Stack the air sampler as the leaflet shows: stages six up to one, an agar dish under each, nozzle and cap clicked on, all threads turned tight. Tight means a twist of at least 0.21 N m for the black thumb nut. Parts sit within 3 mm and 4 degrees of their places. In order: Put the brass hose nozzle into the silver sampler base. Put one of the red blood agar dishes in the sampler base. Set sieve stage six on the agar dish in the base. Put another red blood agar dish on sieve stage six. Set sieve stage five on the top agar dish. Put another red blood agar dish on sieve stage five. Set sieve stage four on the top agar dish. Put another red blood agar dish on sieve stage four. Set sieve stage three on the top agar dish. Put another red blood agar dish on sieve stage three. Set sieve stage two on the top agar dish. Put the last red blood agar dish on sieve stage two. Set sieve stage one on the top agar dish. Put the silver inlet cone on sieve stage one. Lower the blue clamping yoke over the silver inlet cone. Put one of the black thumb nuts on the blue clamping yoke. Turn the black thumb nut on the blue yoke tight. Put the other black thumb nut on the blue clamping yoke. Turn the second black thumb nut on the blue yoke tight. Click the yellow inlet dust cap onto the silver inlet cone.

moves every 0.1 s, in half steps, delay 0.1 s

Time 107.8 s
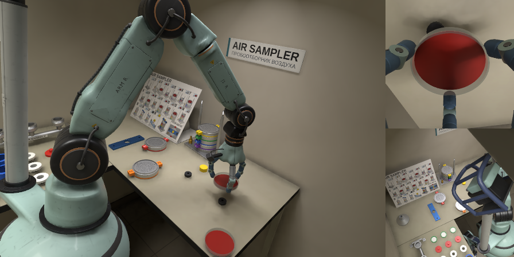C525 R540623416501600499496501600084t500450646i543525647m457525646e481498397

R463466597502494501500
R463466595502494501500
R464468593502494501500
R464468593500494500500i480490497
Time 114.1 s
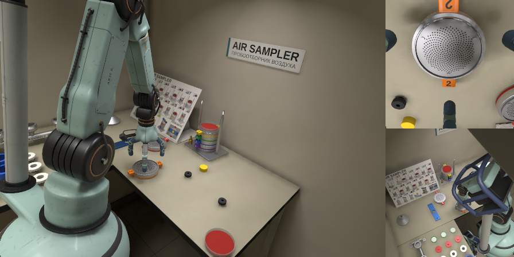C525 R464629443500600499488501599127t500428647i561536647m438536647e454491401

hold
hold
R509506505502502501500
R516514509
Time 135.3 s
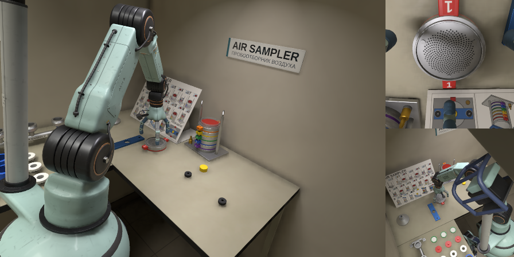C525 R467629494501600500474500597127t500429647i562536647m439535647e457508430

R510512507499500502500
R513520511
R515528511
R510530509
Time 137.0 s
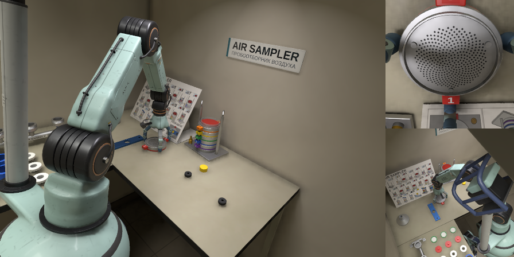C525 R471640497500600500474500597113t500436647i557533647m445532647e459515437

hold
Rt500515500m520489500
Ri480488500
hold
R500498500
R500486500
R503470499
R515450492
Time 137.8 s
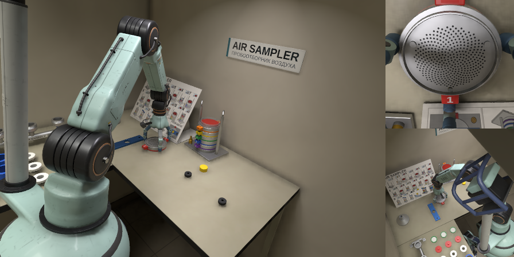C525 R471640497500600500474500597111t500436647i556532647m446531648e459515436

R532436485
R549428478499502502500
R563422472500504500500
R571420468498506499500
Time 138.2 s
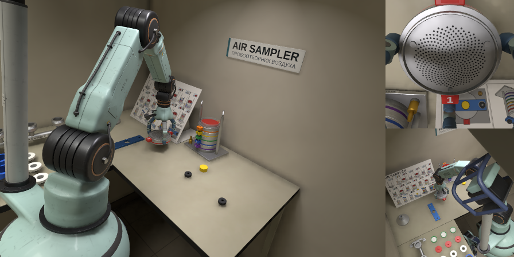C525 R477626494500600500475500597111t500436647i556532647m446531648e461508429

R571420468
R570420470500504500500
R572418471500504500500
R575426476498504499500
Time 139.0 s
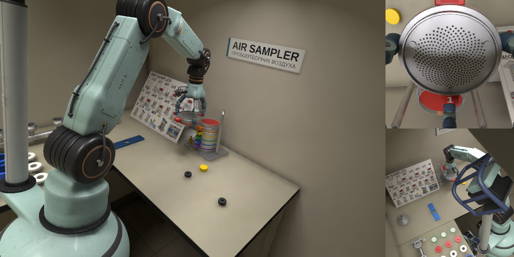C525 R510595484499600500481500598111t500436647i556532648m446531648e468501415

R563512541
R546516534
R528512524
R513506512501502498500
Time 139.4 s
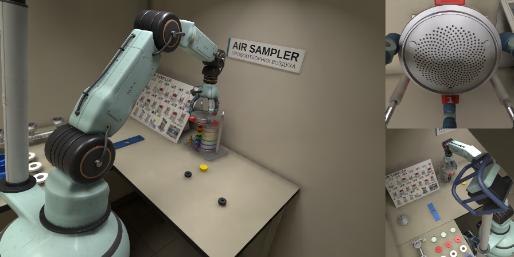C525 R523596491499600500481500598111t500436647i556532648m446531648e476510423

hold
hold
R500498500
R501498503
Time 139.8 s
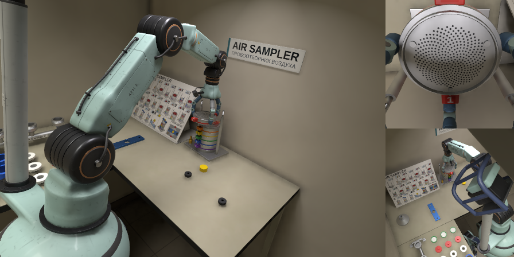C525 R525598493500600500482500598111t500436647i556532648m446531648e477512425

R508500507
R517502514
R523504520
R526504523501500498500
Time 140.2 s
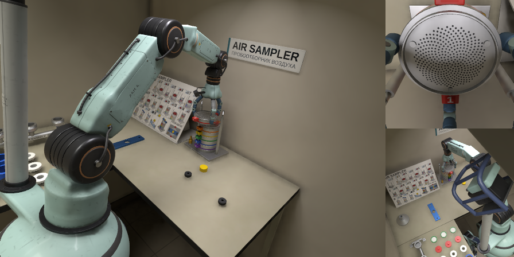C525 R527598495500600500482500598111t500436647i556532648m446531648e478514426

R526506523
R521508519
R513510511
R505514504
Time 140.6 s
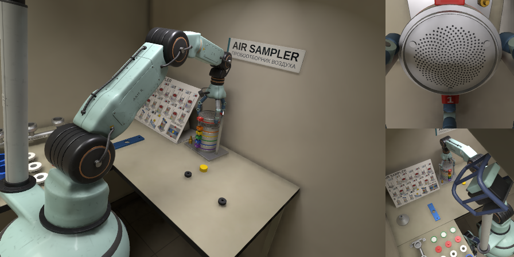C525 R533599499500600500482500598111t500436647i556532648m446531648e482521430

R500516500i480486500m519488500
R500518500
R500516500
R500514500
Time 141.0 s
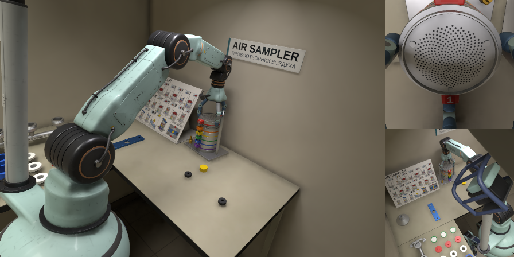C525 R533603500500600500482500598111t500436647i556531648m446531648e483522431

R498508499
hold
hold
hold
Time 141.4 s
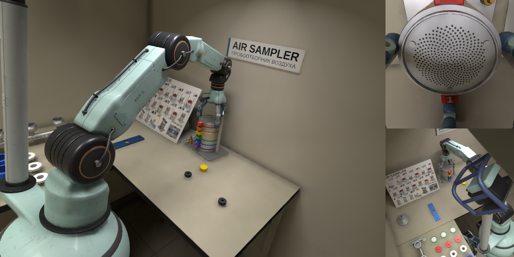C525 R533605500500600500482500598112t500435647i556531648m446530648e483522431

Rt500508501i490493501m509494501
Rt500501500i500500501m500500501
Rt500498500i502501500m498501500
Rt500496500i503502500m497502500
Rt500496500i503502500m497502500
hold
Rt500497500i500500499m498502500
Rt500498500i500501499m498502499
hold
Rm498501499
hold
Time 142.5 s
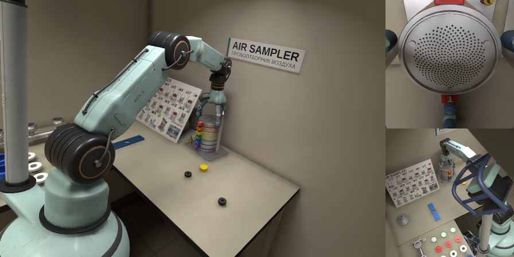C525 R533605500500600500482500598124t500429647i560535647m440535647e483522431

hold
R500486500
R497470501
R489450501
R477438501
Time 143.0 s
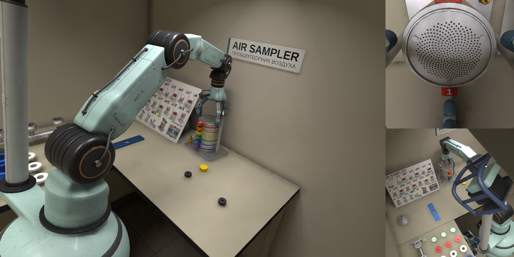C525 R533601500500600500482500598124t500429647i560535647m439535647e482522431

R450432505
R426436508
R411438509
R407446510
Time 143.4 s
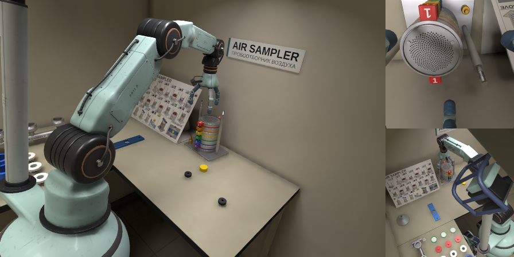C525 R520586501501600500482500598124t500429647i560535647m439535647e476514428

R402460511
R396474511
R393498512
R398522512
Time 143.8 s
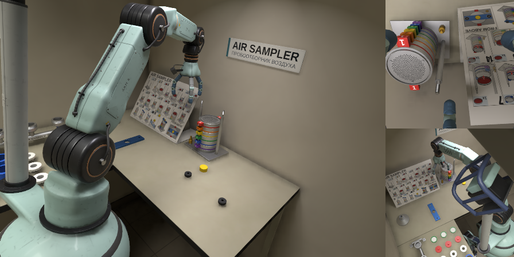C525 R498579504501600500482500598124t500429647i560535647m439535647e466506424

R407546510
R411562509
R417570509
R421572511
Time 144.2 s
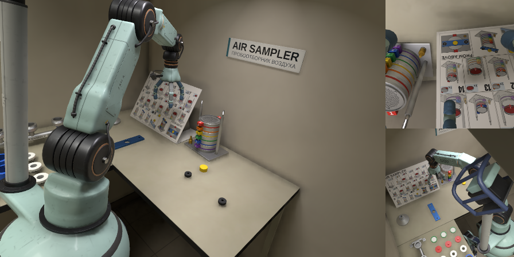C525 R478589506501600500482500598124t500429647i560535647m439535647e458504424

R432564508
R441554507
R456540505
R472526504
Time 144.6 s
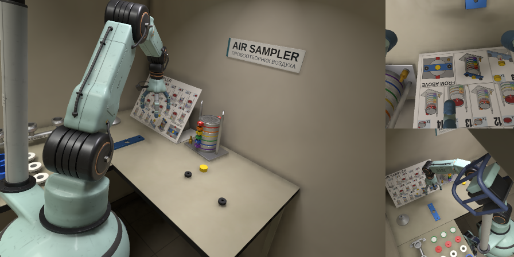C525 R464603508501600500482500598124t500429647i560535647m439535647e454506428

R487512500
hold
hold
hold
B501500501
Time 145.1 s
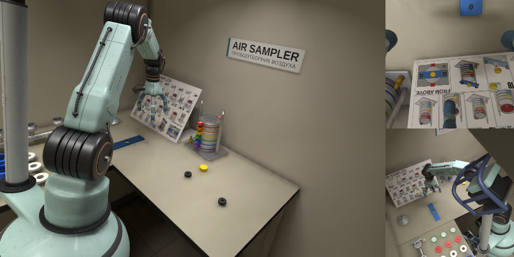C525 R461605508501600500482500598124t500429647i560535647m439535647e453506429

B510500510
R499500502 B525499524
B539498537
B543498541
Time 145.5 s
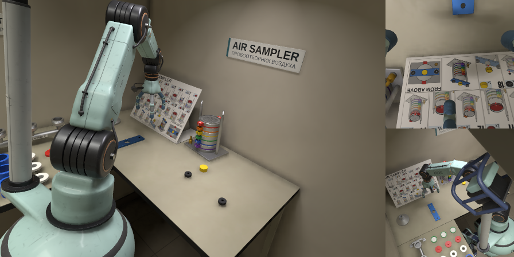C525 R458605514501600500477500597124t500429647i560535647m439535647e454506433

B537499535
B522499521
hold
hold
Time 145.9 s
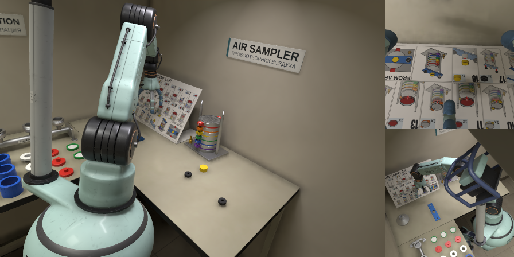C525 R455605527501600500469500595124t500429647i560535647m439535647e457507447

hold
hold
hold
hold
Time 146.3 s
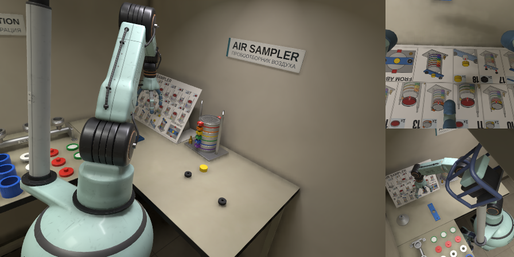C525 R455605526501600500469500595124t500429647i560535647m439535647e457507446

hold
R495502503t500513500i490495500m509495500
R490502505
R484504505i490494500m509495500
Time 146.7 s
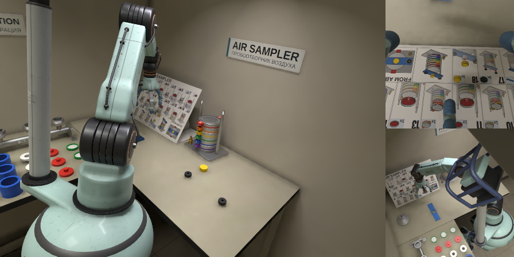C525 R454605526501600500469500595114t500435647i556532647m443533647e457507446

R479506506t500505500i491494500m509495500
R472506510t500503500i490494500m510495500
R467506512t500504500i490494500m510494500
R460508514t500506500i490494500m510494500
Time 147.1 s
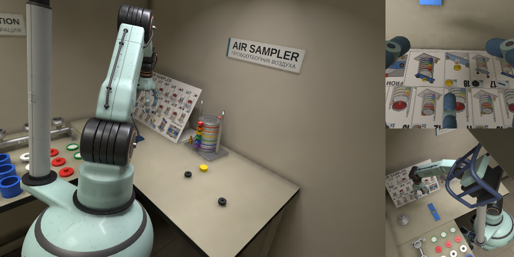C525 R449606528501600500469500595091t500443647i544525647m454527647e455508448

R455510515t500508500i490494500m510494500
R450512518t500509500i489494500m510494500
R448512519t500509500i490494500m511494500
R445512520t500512500i495497500m505497500
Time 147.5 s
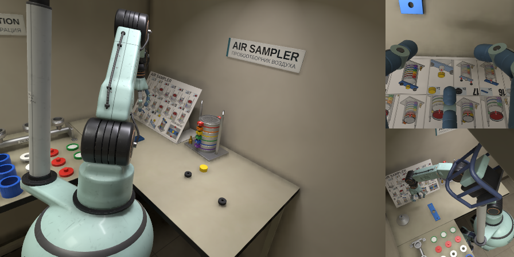C525 R440608531501600500469500595070t500451647i534520647m464521647e451511451

R445510520t500512500i496498500m505497500
R446512518t500506499i498499499m502499499
R446512518t500504499i492495498m510495498
R445512520t500505500i499499500m502499500
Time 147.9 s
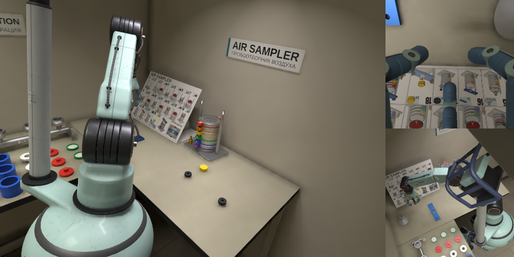C525 R427611536501600500469500595051t500464647i528516647m472516647e445516456

R445512520t500507498i494497498m506496498
R446512518t500503500i503502501m497501501
R446512518t500501500
R445512520m497502501
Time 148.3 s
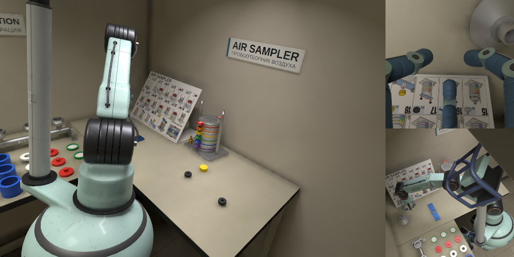C525 R415614540501600500469500595042t500469646i524514646m475514646e439523460

R447512521
R450512520
R453510516
R460508514
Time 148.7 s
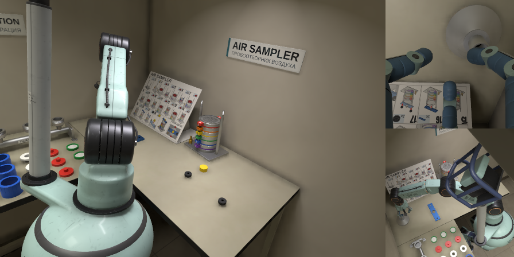C525 R404616545501600500469500595046t500469646i527516647m473515647e432531465

R465508512
R472508510
R476506509
R481504507499500502500
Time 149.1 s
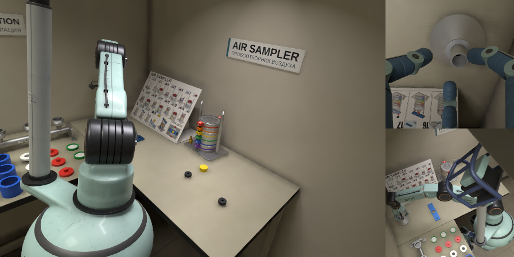C525 R397618547501600500469500595046t500469646i527516647m473515647e427538467

R488502505
R495502503
hold
hold
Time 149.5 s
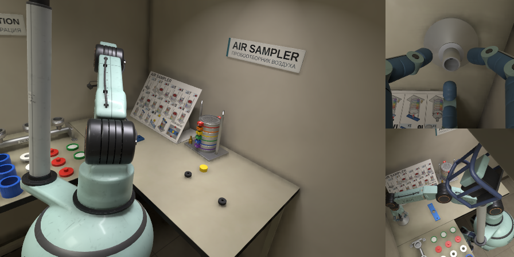C525 R394618548500600500469500595046t500469646i527516647m473515647e426542468

hold
R500500500
R503504505
R507512511
R510522516
R510528516
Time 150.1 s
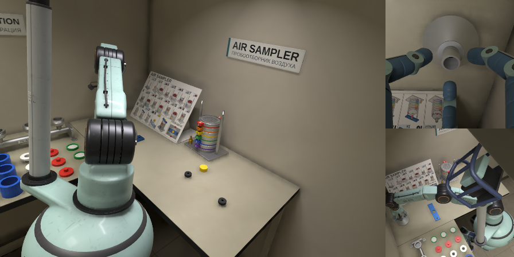C525 R395619549500600500469500595046t500469646i527516647m473515647e426543469

R507532511
R503532505
R500530500
R500528500
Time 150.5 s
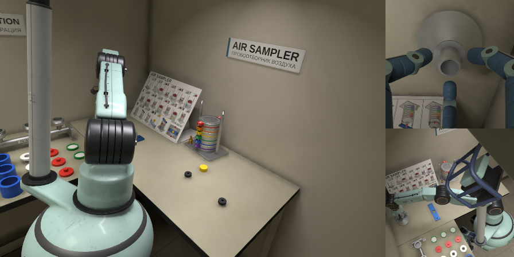C525 R397627551500600500469500595046t500469646i527516647m473515647e426549471

R500520500
hold
hold
hold
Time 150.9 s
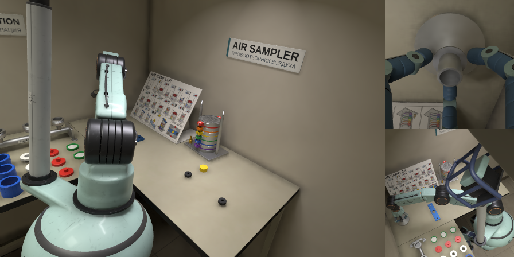C525 R397630551500600500469500595046t500469646i527516647m473515647e426550471

Rt500511500i489494500m510494500
hold
Rt500512500i489494500m511494500
Rt500503499i495497498m504497498
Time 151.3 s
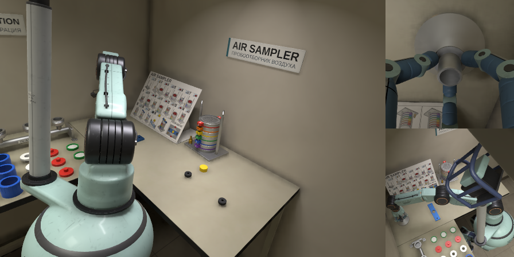C525 R397630551500600500469500595028t500479647i519511647m481511647e426550471

Rt500509496i488493494m512493494
Rt500515492i481489488m519489488
Rt500518491i478487486m523487486
hold
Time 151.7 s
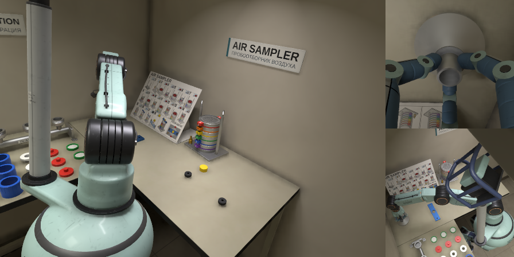C525 R397630551500600500469500595022t500481646i516509646m483509646e426550471

Ri478488486
Rt500518491i477488486m522487486
Rm523487486
Rt500519490i477487485m523487485
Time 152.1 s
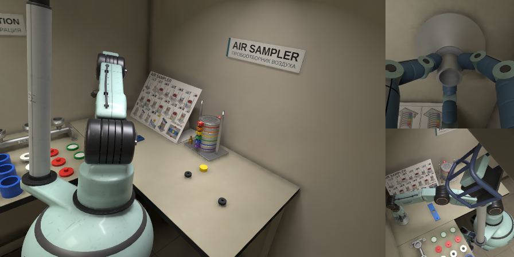C525 R397630551500600500469500595021t500482646i516509646m484509646e426550471

Ri476486484m524486485
R500500500
R500498500
R502486501
R505472497
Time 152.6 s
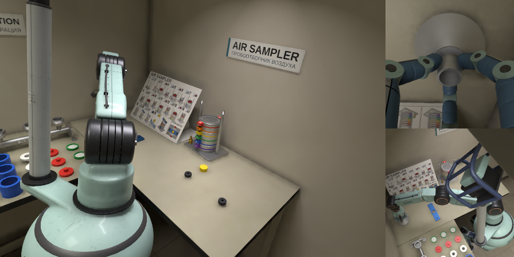C525 R397630551500600500469500595021t500482645i516509646m484509646e426550471

R517462486
R531458474
R550458461
R565466447
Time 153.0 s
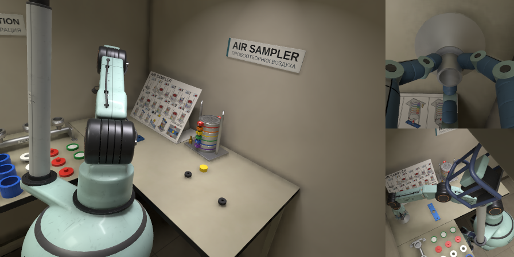C525 R400623549500600500469500595021t500482645i516509646m484509646e429541469

R574468439
R581466437
R581464436
R581464436
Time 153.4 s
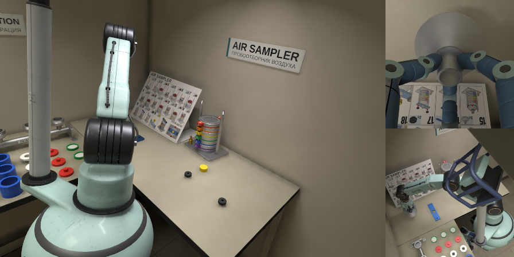C525 R416616536500600500469499595021t500482645i516509646m484509646e439520459

R581464437
R578466439
R581466437
R581466436
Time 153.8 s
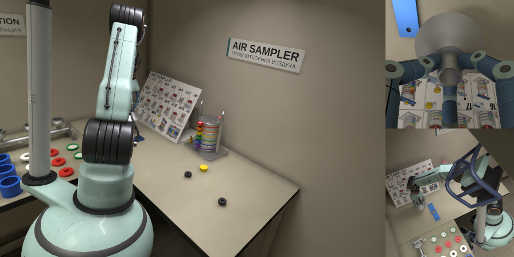C525 R433608522499600501469499595021t500482645i516509646m484509646e449506446

R579466437
R581464437
R583464438
R583466443
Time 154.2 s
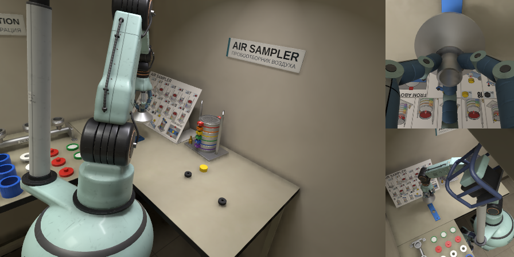C525 R450601508499600500469499595021t500482646i516509646m484509646e457496432

R585466449
R592466454501500498500
R596468463i475487485m523485485
R597470472
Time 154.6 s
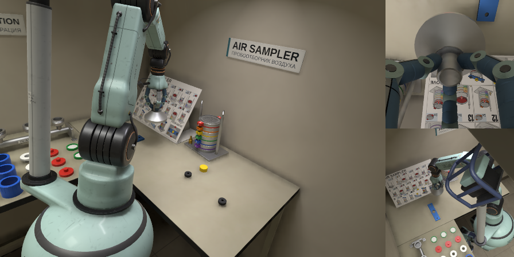C525 R469594496499600501469499595021t500482645i516509646m484509646e461491419

R602470484
R606470490
R604474495
R606474498
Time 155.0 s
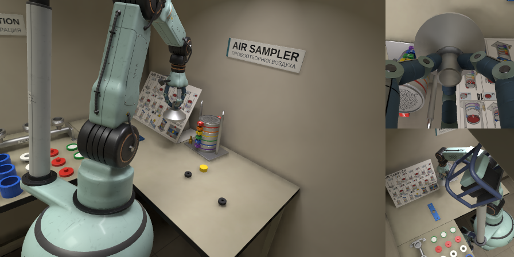C525 R491587492499600501469499595021t500482646i515509646m483509646e464490416

R605474500
R601476500
R593480504
R579488510
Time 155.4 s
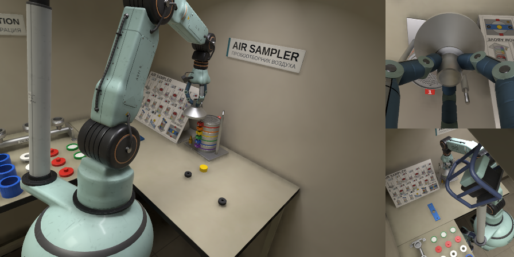C525 R514582491499600501469499595021t500482646i515509646m483509646e471493420

R562502522
R547514532
R529522526
R514522515
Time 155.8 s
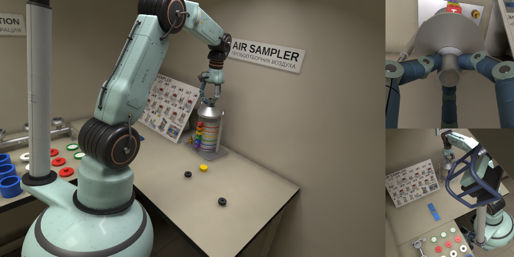C525 R528582495499600500469499595021t500482646i515509646m483509646e478498427

R505512506
Ri477486485m524487485
hold
hold
